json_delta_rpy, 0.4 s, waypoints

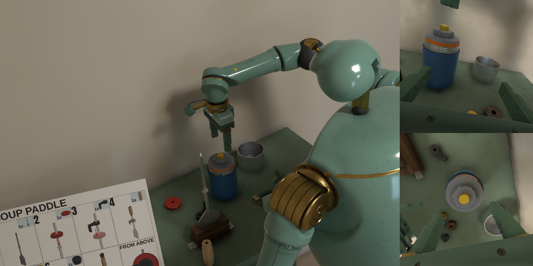R 542 21 207, 0 0 -100, 95 -32 0, 74. L 401 5 104, 94 -31 -13, -31 -95 0, 110. Base. Camera -437 948 1223, 61 -53 -59, -71 -70 -10

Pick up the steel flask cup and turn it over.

{"right": {"position": {"x": -2.8, "y": -7.4, "z": 20.4}, "rotation": {"roll": -0.1, "pitch": 0.1, "yaw": 0.0}, "grip": 1.00}, "left": {"position": {"x": 14.9, "y": -36.2, "z": -3.2}, "rotation": {"roll": 0.1, "pitch": 0.3, "yaw": -0.1}}, "base": {"forward": 0.4, "left": 0.4, "turn_left": 0.0}}
